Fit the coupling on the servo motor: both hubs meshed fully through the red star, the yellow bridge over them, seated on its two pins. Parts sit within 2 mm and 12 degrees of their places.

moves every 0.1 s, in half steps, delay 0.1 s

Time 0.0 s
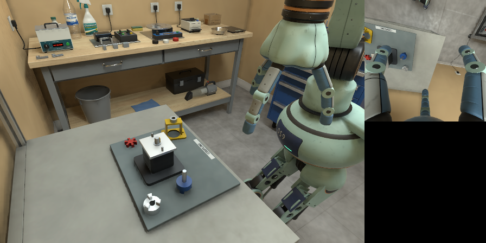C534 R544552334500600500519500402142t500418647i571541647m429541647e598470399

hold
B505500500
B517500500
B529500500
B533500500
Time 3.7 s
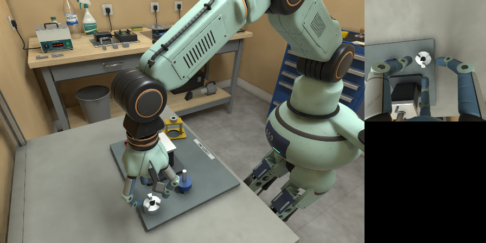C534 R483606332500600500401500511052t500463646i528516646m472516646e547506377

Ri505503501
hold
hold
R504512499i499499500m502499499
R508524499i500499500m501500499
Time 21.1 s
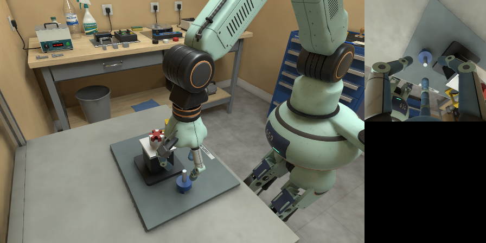C534 R504601347500600500449500586059t500462646i532519646m467519646e560486388

R500544500t500502500i498499500m502499500
R500550500t500505499i493496498m507496498
R500546500t500500501i500500501m500500501
R500536502t500500501i501501501
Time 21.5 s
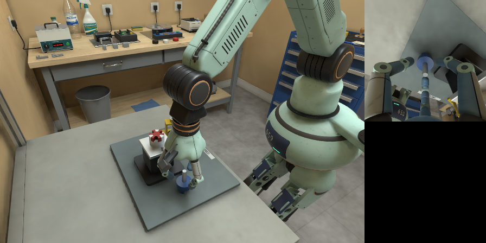C534 R504611347500600500449500586050t500466646i528516645m472516645e557490386

R500524500t500504501i497498501m503498501
R502512500t500512500i490494500m510494500
R500506500t500504499i495497499m505497499
R500502500t500512496i485491494m515491494
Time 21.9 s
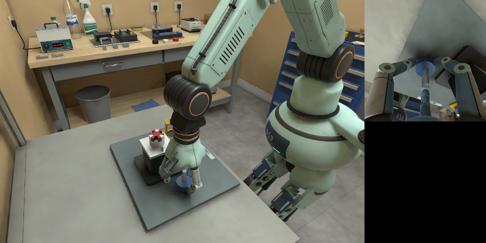C534 R504615347500600500449500586039t500473647i524514647m476514647e555493384

Rt500520491i475486486m525486486
Rt500526488i470483481m531483481
Rm530483482
Rt500524488i471483482
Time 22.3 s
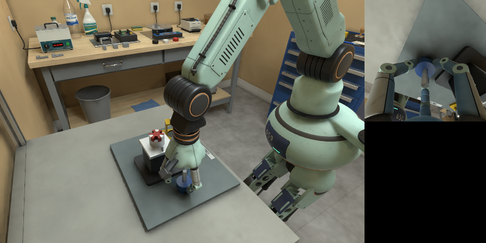C534 R504616347500600500449500586035t500475646i522513645m478513646e554493384

hold
hold
R500482500
R498462502
R495438505
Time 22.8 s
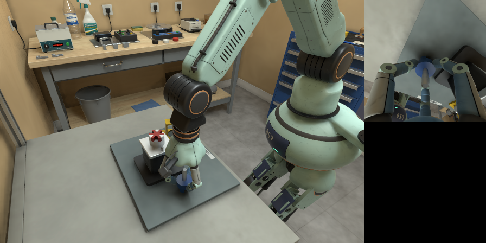C534 R504613347500600500449500586035t500475646i522513645m478513646e555492385

R491420511500496500500
R482410518500488500500
R475410527500482498500
R467418537502476498500
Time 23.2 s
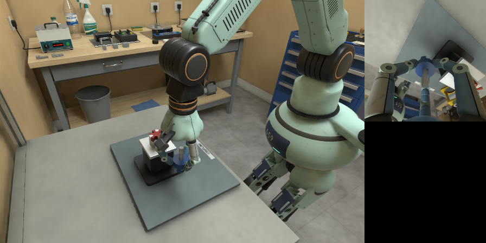C534 R500594351500600499442501582035t500475646i522513645m478513646e561484391

R456424546502474500500
R449440553500476500500
R445458558500480500500
R452482551500488500500
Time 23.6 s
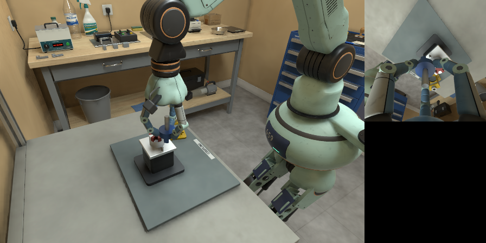C534 R490580362500600499429501570035t500475646i522513645m478513646e561482397

R463500539502492500500
R481508521
R495508505
R500506500m529482481
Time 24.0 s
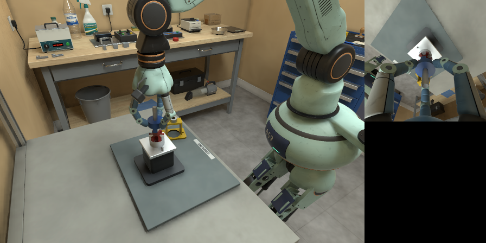C534 R485581367500600500426500567035t500475646i522513645m478513646e558484398

hold
hold
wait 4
R500502500
R502506500
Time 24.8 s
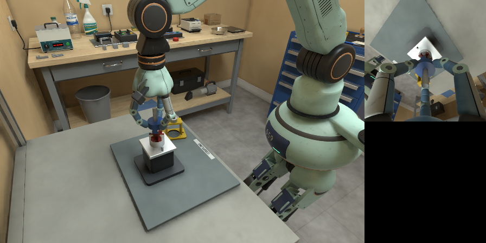C534 R485581367500600500426500567035t500475646i522513645m478513646e558484398

R502510500498498500500
R500510500
R500510500500498500500
R500508500
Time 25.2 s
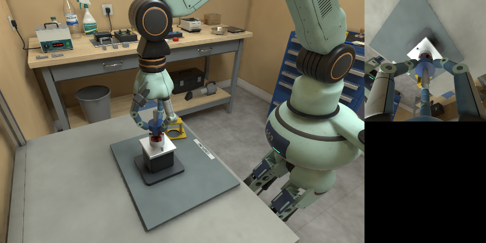C534 R485584367500600499426501567035t500475646i522513645m478513646e557485398

R500508500
R500510500
R500510500
R500510500
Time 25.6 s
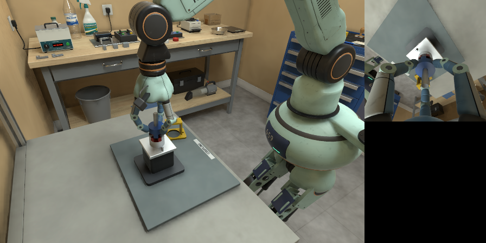C534 R485585367500600499425500566035t500475646i522513645m478513646e557485398

R500510500
R500510500
R500508500m529481481
R502508500
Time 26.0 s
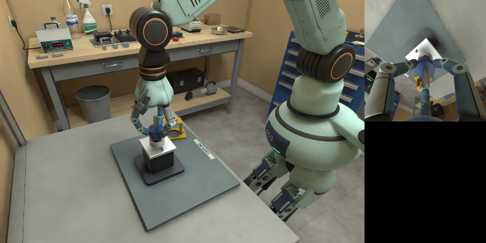C534 R485588367500600499425500566035t500475646i522513645m478513646e556486398

R502508500
hold
R500500500
hold
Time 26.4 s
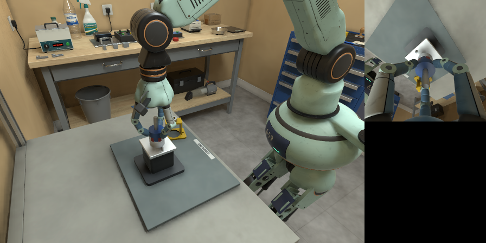C534 R485588367500600499425500566035t500475646i522513645m478513645e556486398

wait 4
Rt500521490i474485485m526483484
R500502500t500510497i487493495m513492495
Rt500499500i500500501m500500501
Rt500497500i502501500m498501500
R500504500t500496500i504502500m497502500
Rt500490500i509505500m491505500
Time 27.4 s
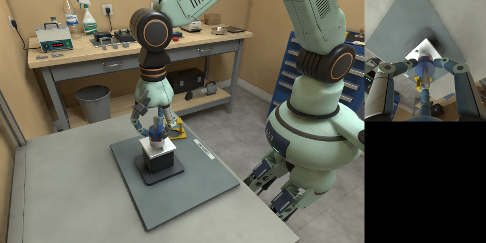C534 R485588367500600499425500566041t500471646i524514646m475514646e556486398

Ri510505500m491505500
Ri507503500m494504500
Ri503501500
Rm499500500
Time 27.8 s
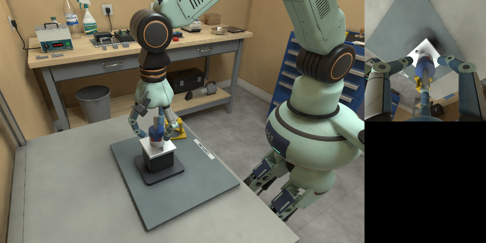C534 R485589367500600499425500566060t500462646i533519646m467519646e556486398

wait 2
R500498500
R500486502500498500500
R503472506500496500500
R507466525500488500500
R513466549500478500500t500501500i498499500m502499500
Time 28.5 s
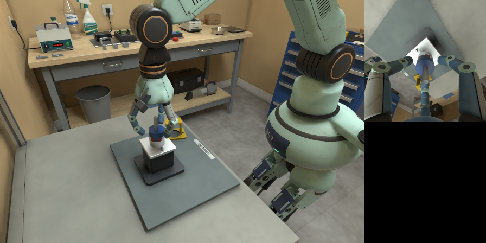C534 R485586368500600499424500565060t500462646i533519646m467519646e557485398

R516478560500470500500t500502500i496498499m504498499
R519496566502468500500t500500501i499500500m501500500
R519510564502466500500t500502500i497498500m503498500
R516516560502466498500t500511497i487492496m513492496
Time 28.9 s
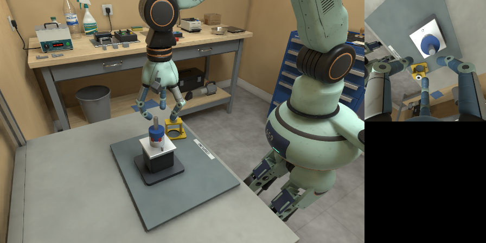C534 R489582382500600499411500546056t500463647i531518646m469518646e563479405

R516522560502466498500t500505500i497498501m504498501
R516526560500464500500t500502500i498499500m502499500
R516532562500466500500t500508498i490495497m510495497
R519538564502468500500t500500501i502501501m498501501
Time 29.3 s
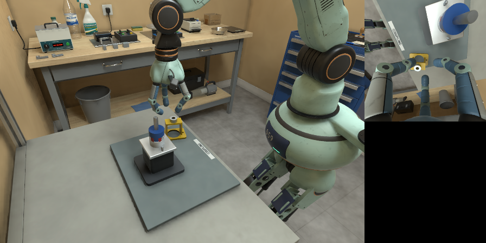C534 R492586393500600499403500524043t500469646i525514646m475514646e564478409

R515540554502476500500
R511538539500486500500t500495502
R505528522500494500500i503502501
R503518508
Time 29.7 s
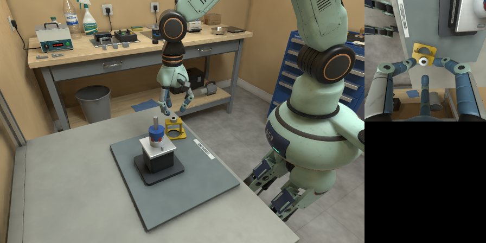C534 R495595405500600499400500506044t500470647i526515647m474515647e562478413

R500508502
hold
hold
hold
hold
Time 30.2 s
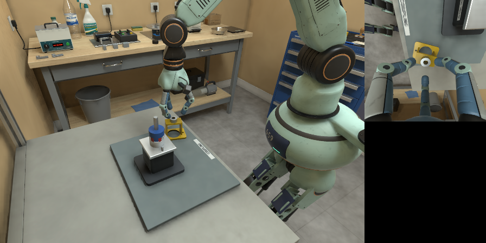C534 R495596406500600500400500506045t500469647i526515647m474515647e562479413

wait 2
R500508498t500501500i499500500m501500500
R500518498500498500500
R498526498t500505499i494496498m506496498
R498528498t500503500i497498500m502498500
R500524500t500506498i493496497m507496497
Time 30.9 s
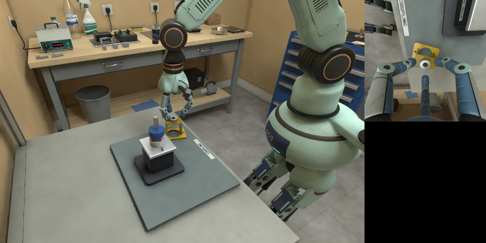C534 R495601405500600500400500505039t500472646i524514646m477513646e559481412

R502516500t500503501i498499501m502499501
R502510500t500511501i491495501m509495501
R500504500t500510501
Rt500504498i495497498m505497498
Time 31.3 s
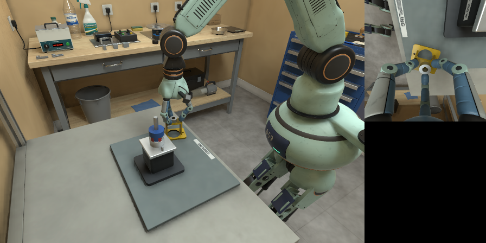C534 R495603405500600500400500505029t500477647i520511646m480511646e558482412

Rt500511494i485492491m516491490
Rt500520488i475486482m527485481
Rt500516492i480489488m523488486
Rt500516492i480489488m523487486
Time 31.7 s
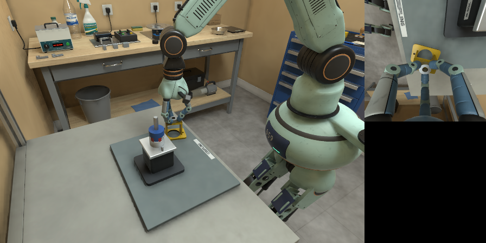C534 R495604405500600500400500505020t500483645i515508645m483510646e558482412

R500500500500500500500t500518490i477488485m526485482
hold
Ri476487484m527484482
Rt500519490m527484481
Rt500519489i475487483m528484480
R500498498t500521488i473486481m530482478
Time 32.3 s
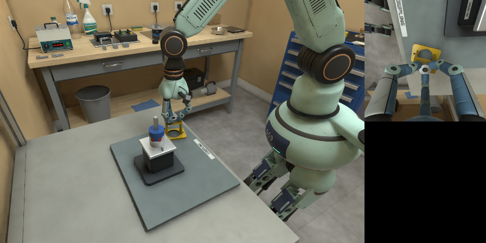C534 R495604405500600500400500505020t500483645i515508645m483510646e558482412

R500482498500502500500
R500460498500508500500m528483479
R499434496500522500500
R499414492500536500500
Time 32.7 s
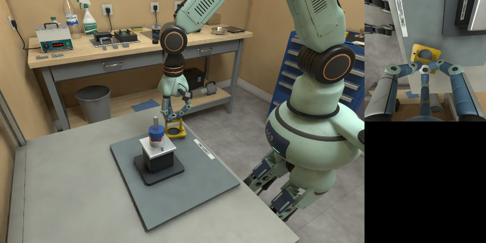C534 R495598405500600500401500510019t500483645i514509645m484509645e562478412

R496410486500546500500
R493414479500552500500
R492422471500554500500
R490430467500554500500
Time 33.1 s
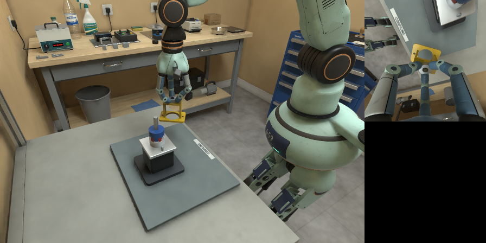C534 R494579401500600500410499544019t500483645i514509645m484509645e570474412

R489436461500554498500
R488440453498554500500
R484446444500554500500
R484454438500554500500
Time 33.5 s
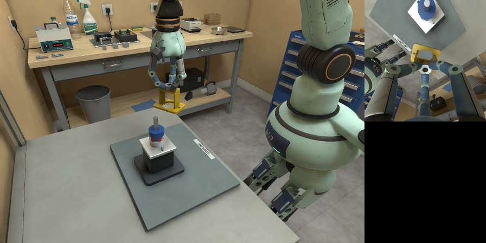C534 R492565392500600500435500576019t500483645i514509645m484509645e571474409

R480460426500554500500
R479468418498550500500
R479480416498540500500
R480496426500528500500
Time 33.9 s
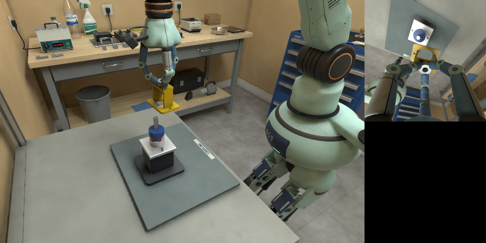C534 R488557376500600500468500595019t500483645i514509645m484508645e566477403

R488516453500516500500
R495530478
R497540496i474484481m529485479
R500542500
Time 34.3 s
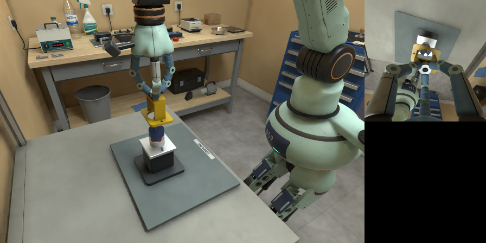C534 R486560367501600501478499597019t500483645i514509645m484508645e563480400

R500534500
R500518500
hold
Rm527484480
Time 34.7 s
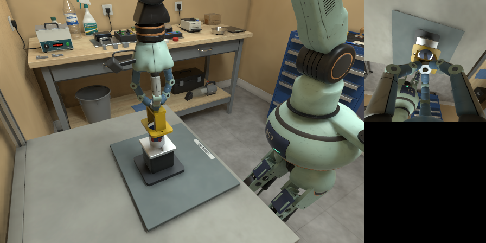C534 R485568367501600500477500597019t500483645i515508645m484509645e562481400

hold
R500500500
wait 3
R500500500
R500502500
R498504500500498500500
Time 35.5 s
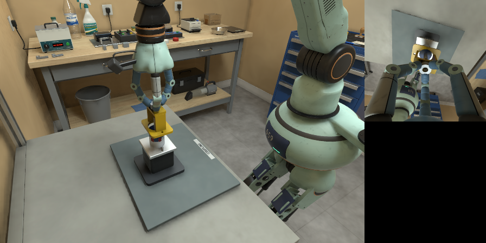C534 R485568367500600500477500597019t500483645i515508645m484509645e562481400

R498506500
R498508500
R500508500
R500508500
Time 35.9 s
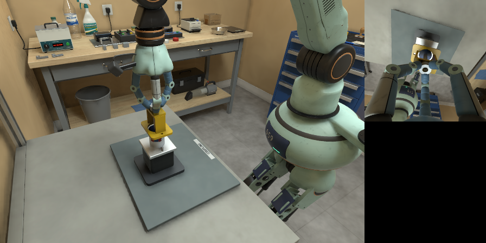C534 R485569367501600500477500597019t500483645i515508645m484509645e561482399

R500510500
R500510500
R500510500
R500510500
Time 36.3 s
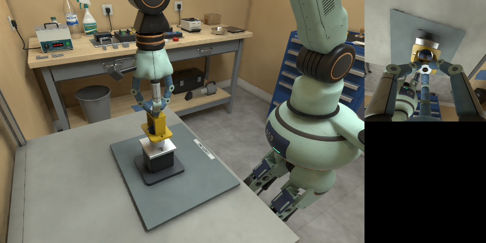C534 R485572367500600500477500597019t500483645i515508645m484509645e560482399

R500510500
R500510500
R500510500
R500510500
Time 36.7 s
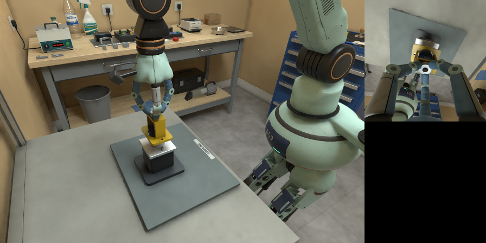C534 R485574367500600500477500597019t500483645i515508645m484509645e560483399

R500510500
R500510500
R500510500
R502510500
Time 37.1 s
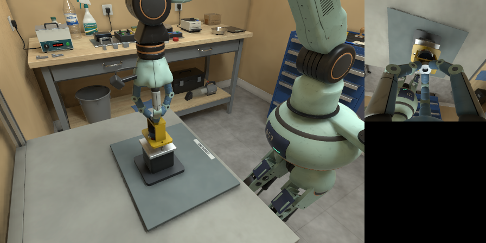C534 R485576367501600500477500597019t500483645i515508645m484509645e559483399

R502510500i473486481
R500510500
R500508500
R500508500
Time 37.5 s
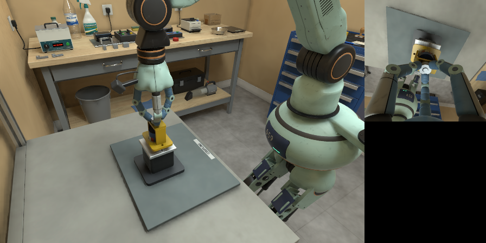C534 R485579367501600500477500597019t500483645i515508645m484509645e559484398

R500510500
R500510500
R500510500
R500510500
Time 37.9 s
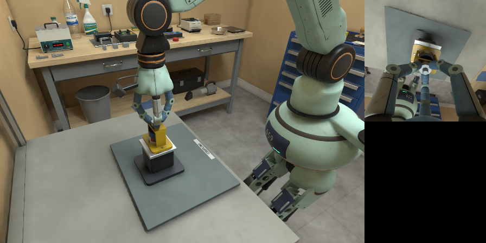C534 R485581367500600500477500597019t500483645i515508645m484509645e558484398

R500510500
R500508500
hold
R500500500
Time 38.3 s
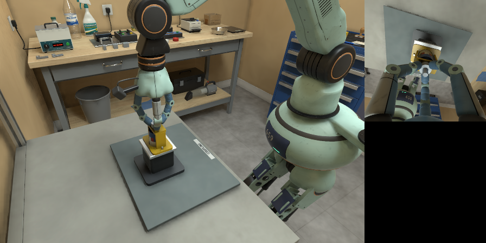C534 R485582367500600500477500597019t500483645i515509645m484509645e558484398

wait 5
Rt500512494i483490490m517489490
R502502500t500502499i497498499m503498499
Rt500498500i501501500m499501500
Rt500497500i503502500m497502500
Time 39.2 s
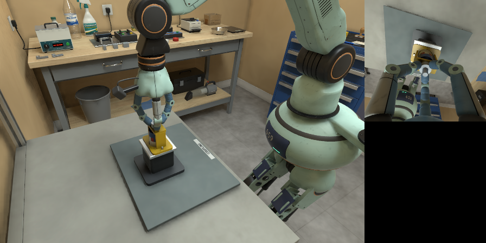C534 R485582367500600500477500597022t500482645i516509646m483509646e558484398

Rt500492500i507504500m493504500
Rt500484501i514508501m487508501
Rt500482501i515509501m489506501
Rt500484501i514509501m494504501
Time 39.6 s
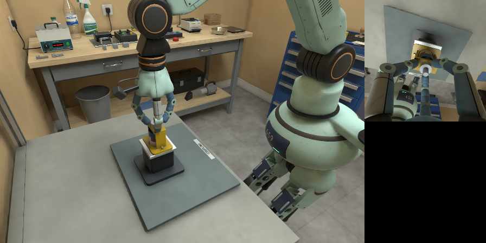C534 R485582367500600500477500597041t500471645i524514645m475515646e558484398

Rt500495501i508505501m498501500
Rt500502501i500500501
Rt500505500i496498500
hold
